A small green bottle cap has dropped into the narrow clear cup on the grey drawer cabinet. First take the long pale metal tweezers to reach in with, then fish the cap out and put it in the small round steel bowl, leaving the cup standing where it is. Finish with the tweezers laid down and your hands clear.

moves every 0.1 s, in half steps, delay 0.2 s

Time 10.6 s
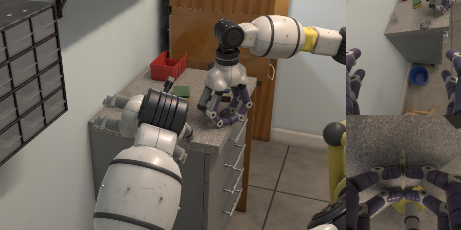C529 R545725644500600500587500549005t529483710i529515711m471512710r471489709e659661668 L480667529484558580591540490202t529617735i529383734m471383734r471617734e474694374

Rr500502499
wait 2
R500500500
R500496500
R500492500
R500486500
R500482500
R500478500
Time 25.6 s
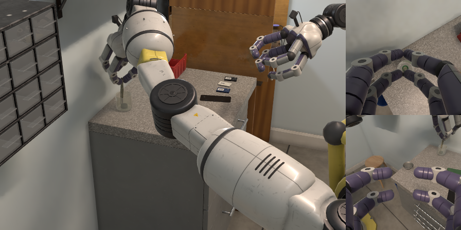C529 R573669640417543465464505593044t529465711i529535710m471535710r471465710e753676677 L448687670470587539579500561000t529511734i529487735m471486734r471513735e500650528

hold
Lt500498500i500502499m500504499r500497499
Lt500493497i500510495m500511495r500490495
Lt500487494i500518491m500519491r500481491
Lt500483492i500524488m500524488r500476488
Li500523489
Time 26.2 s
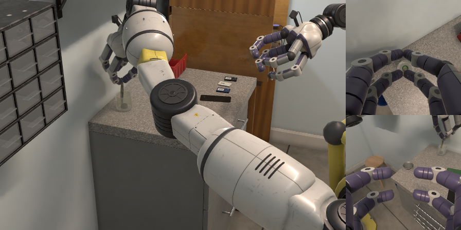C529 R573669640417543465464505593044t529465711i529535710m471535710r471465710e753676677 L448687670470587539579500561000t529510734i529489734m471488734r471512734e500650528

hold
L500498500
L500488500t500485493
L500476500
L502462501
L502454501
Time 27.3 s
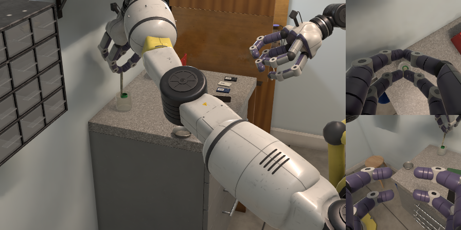C529 R573669640417543465463505593044t529465711i529535710m471535710r471465710e753676677 L449674670471587539579499561000t529509733i529489733m471489733r471511733e509640532

hold
L500500500
hold
L500498500
hold
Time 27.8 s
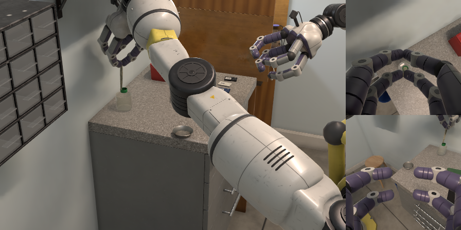C529 R573670640417543465464505593044t529465711i529535710m471535710r471465710e753676677 L449671670470587539579500562000t529509733i529489733m471489733r471511733e511639533

hold
L516502488500502500500e462518473
L535502472e429532449
L546506454500504500500
L555506449501506498500
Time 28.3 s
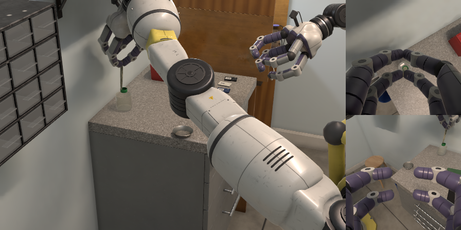C529 R574670640417543465464505593044t529465711i529535710m471535710r471465710e753677677 L451670668469587539579500561000t529509733i529489733m471489733r471511733e503642528

L569508438499508496500
L574510433498508493500
L578508428496508493500
L580508428494508492500
L582510427494508492500
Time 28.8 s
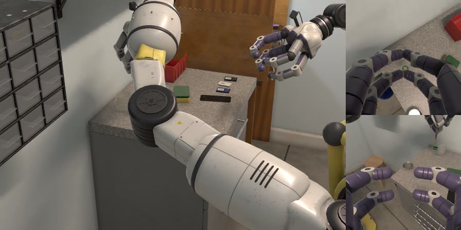C529 R573669640417543465464505593044t529465711i529535710m471535710r471465710e753677677 L468672653469585542581501558000t529509733i529489733m471489733r471511733e483650509

L582510429494508492500
L576508434493508494500e479516469
L571508438493506494500
L565510443493506494500
L557508449
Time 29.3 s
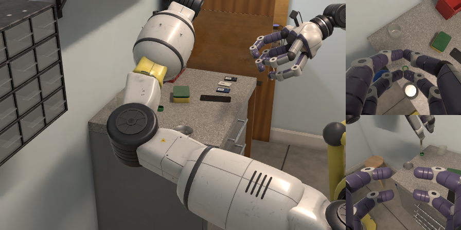C529 R573669640417543465464505593044t529465711i529535710m471535710r471465710e753677677 L488674634472585544585501553000t529509733i529489733m471489733r471511733e475655497

L549514457495504496500
L540522467
L530528473
L522526479
L514518487
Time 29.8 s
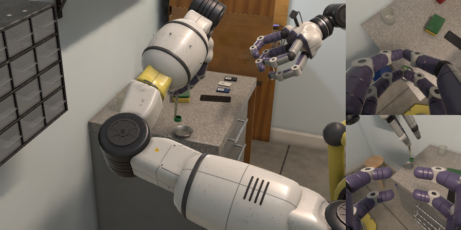C529 R573670640417543465464505593044t529465711i529535710m471535710r471465710e753677677 L502678623474586544586501550000t529509733i529489733m471489733r471511733e472657492

hold
L500500500497500497500
hold
hold
hold
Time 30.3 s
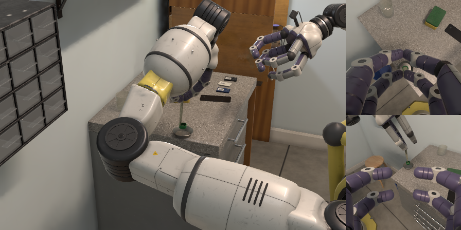C529 R573669640417543465464505593044t529465711i529535710m471535710r471465710e753677677 L504681620475587543586500550000t529509733i529489733m471489733r471511733e471658492

L500512500
L502522501
L500528500
L500522500
L500518500
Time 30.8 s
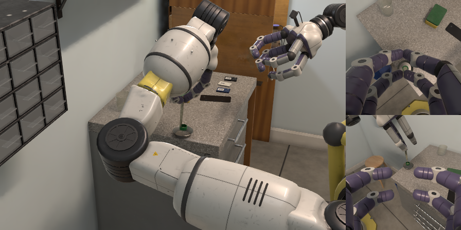C529 R573670640417543465464505593044t529465711i529535710m471535710r471465710e753677677 L504684620475587542586500550000t529509733i529489733m471489733r471511733e471660492

L500514500
L500508500
hold
hold
Lt500490495i500516493m500517493r500484493
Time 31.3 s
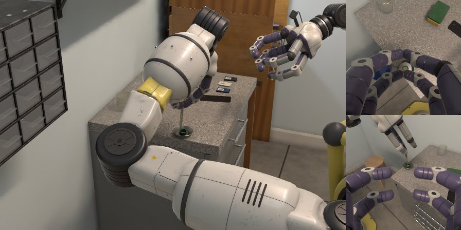C529 R573669640417543465464505593044t529465711i529535710m471535710r471465710e753677677 L504687620475587543586500550000t529509733i529489733m471489733r471511733e471662491

Lt500493497i500512495m500512495r500488495
Lt500495498i500508497m500508497r500492497
Lt500497499i500506498m500506498r500494498
Lt500498499i500504499m500504499r500496499
Lt500498499i500503499m500503499r500497499
Lt500499499i500502499m500502499r500498499
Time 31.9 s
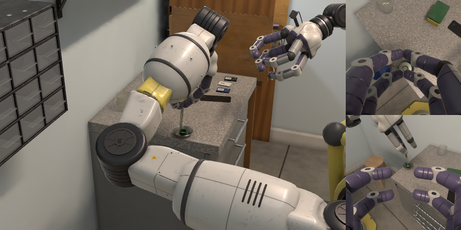C529 R573669640417543465464505593044t529465711i529535710m471535710r471465710e753677677 L504687620475587543586500550000t529510734i529489734m471488734r471512734e471662491

Li500501499r500498499
Lm500502499r500498499
Lt500499500i500501500m500501500r500499499
L500498500i500501500
L500486500
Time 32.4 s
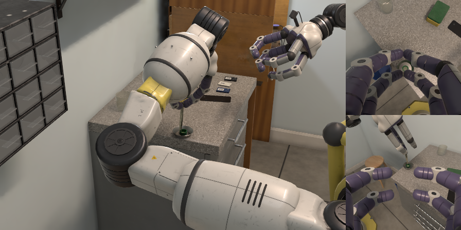C529 R573669640417543465464505593044t529465711i529535710m471535710r471465710e753677677 L504687620475587543586500550000t529511734i529487734m471487734r471513734e471662491

L499470502i500501500r500499500
L496460514500502500500
L491462533
L482480559500504500500
L476494581502506501500
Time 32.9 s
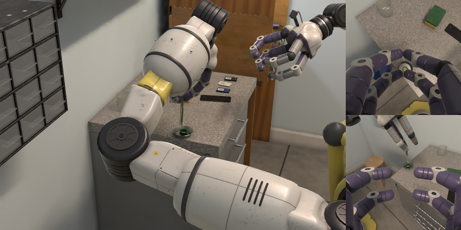C529 R573670640417543465464505593044t529465711i529535710m471535710r471465710e753677677 L503679625476587543587500549000t529511734i529487734m471487735r471513735e473657494

L472506594502508501500
L471506598503508503500i500501500
L471504598505508504500
L470504595507506504500
L472504588507506504500
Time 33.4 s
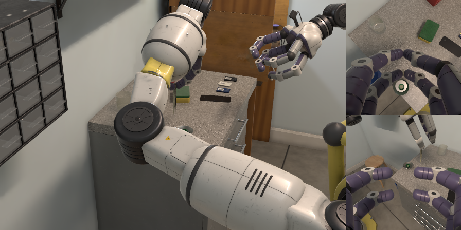C529 R573670640417543465463505593044t529465711i529535710m471535710r471465710e753677677 L497680647480588542590500543000t529511734i529487735m471487735r471513735e482655509

L476504581507506504500
L479506571507504504500
L481510561507504504500
L488524538
L493536519
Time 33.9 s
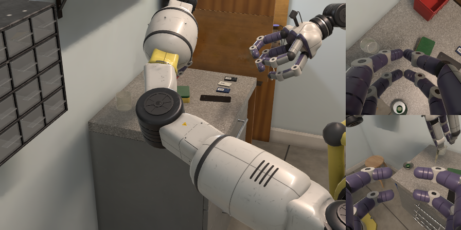C529 R573670640417543465464505593044t529465711i529535710m471535710r471465710e753677677 L491682667483588544592499538000t529511734i529487735m471487735r471513735e494653522

L496538507
L500530500505500504500
Re500502500 L507520483e477526479
L514514464e470526473
L519516453
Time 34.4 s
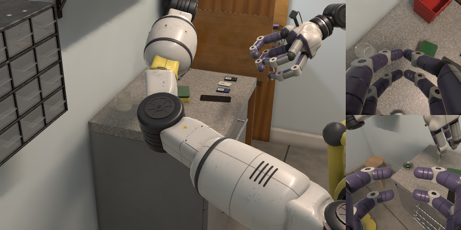C529 R574669640417543465464505593044t529465711i529535710m471535710r471465710e753677677 L491690669481587546592500538000t529511734i529487735m471487735r471513735e491659521

L524526444
L525538440
L525548440
L521558448
L518566455
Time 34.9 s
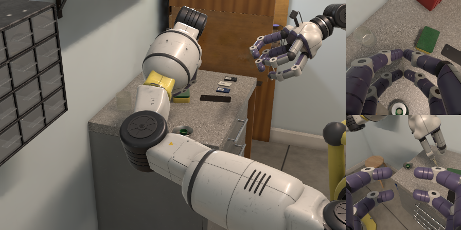C529 R573669640417543465464505593044t529465711i529535710m471535710r471465710e753677677 L497697655480585548592500538000t529511734i529487735m471487735r471514735e481666509

L513568466
L511562476
L506548487
L504538493
L501522496
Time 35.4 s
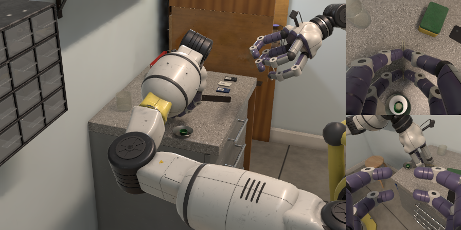C529 R573669640417543465464505593044t529465711i529535710m471535710r471465710e753677677 L500714646480586547593500538000t529511734i529487735m471487735r471514735e475676501

hold
Lm500501500
hold
Lt500499500
Lt500503500i500498500m500498500r500502500
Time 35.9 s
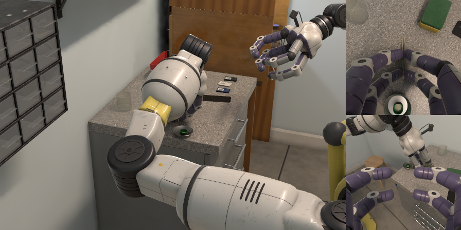C529 R573669640417543465464505593044t529465711i529535710m471535710r471465710e753677677 L500715646481586547593500538000t529511734i529487735m471487734r471513734e475676501

Lt500509500i500493500m500493500r500507500
Lt500512500i500490500m500489500r500510500
Li500491500m500489501r500511501
Lm500490502r500510502
Lm500491502r500509502
Lm500492502
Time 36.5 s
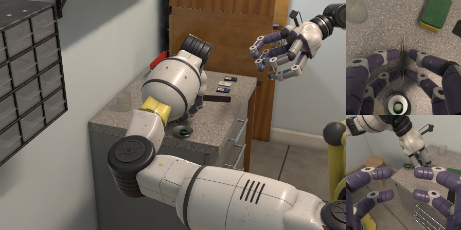C529 R573669640417543465464505593044t529465711i529535710m471535710r471465710e753677677 L500715646481587547593500538021t529523735i529476735m471479733r471522733e475677501

Lm500493502r500507502
Lm500494502
L497506503r500505502
L492506514m500495502
L486506527m500496503r500504502
L482508535r500502502
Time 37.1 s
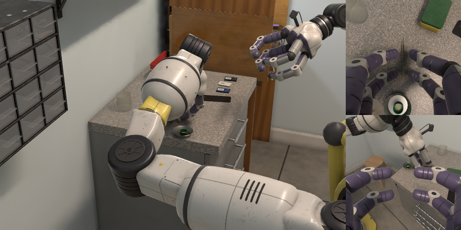C529 R573669640417543465464505593044t529465711i529535710m471535710r471465710e753677677 L500715647481587546593500538022t529523735i529476735m471474734r471526734e476676502

L480508534m500498502
L479508523m500498501r500500501
L478508511m500499501r500499501
L479508501r500499500
L480506497r500498500
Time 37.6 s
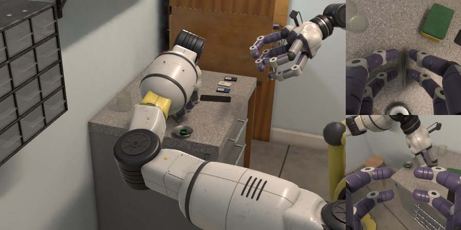C529 R574669640417543465464505593044t529465711i529535710m471535710r471465710e753677677 L495714653482587546593499538022t529523735i529476735m471474736r471527736e479675506

L485500496m500499500r500497499
L487490494m500499500r500497499
L493466496
L499442498m500502499
L504422493
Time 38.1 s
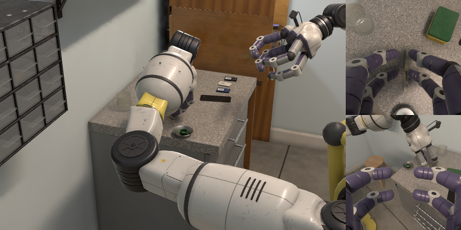C529 R573670640417543465464505593044t529465711i529535710m471535710r471465710e753677677 L492712652481587547593500538022t529523735i529476735m471474736r471525735e477674504

L509416482
L516420463501500502500
L522430450503500503500
L521442448504500501500
L519450451502500501500
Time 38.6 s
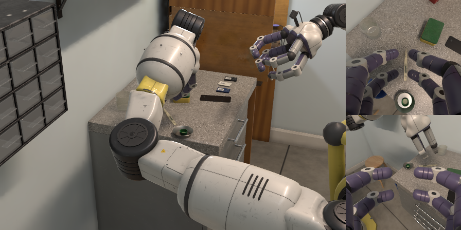C529 R573669640417543465464505593044t529465711i529535710m471535710r471465710e753677677 L495691645480585548593500538022t529523735i529476735m471476735r471525735e476664501

L518460457502500501500
L516466463
L508480477
hold
hold
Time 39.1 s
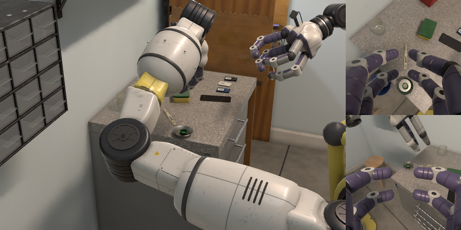C529 R573669640417543465464505593044t529465711i529535710m471535710r471465710e753677677 L499680634479583551593500538022t529523735i529476735m471476735r471524735e472660494

hold
hold
hold
hold
hold
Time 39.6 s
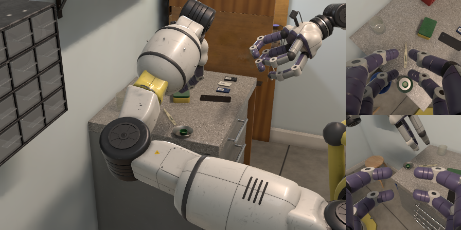C529 R573669640417543465464505593044t529465711i529535710m471535710r471465710e753677677 L499681635479584550593500538022t529523735i529476735m471476735r471524735e473660494

hold
hold
hold
hold
hold
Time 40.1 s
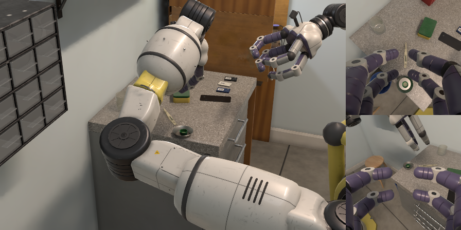C529 R573669640417543465464505593044t529465711i529535710m471535710r471465710e753677677 L499681635479584550593500538022t529523735i529476735m471476735r471524735e473660495

hold
hold
hold
hold
hold
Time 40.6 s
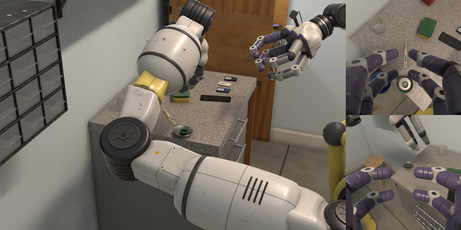C529 R573669640417543465464505593044t529465711i529535710m471535710r471465710e753677677 L499681635479584550593500538022t529523735i529476735m471476735r471524735e473660495

done
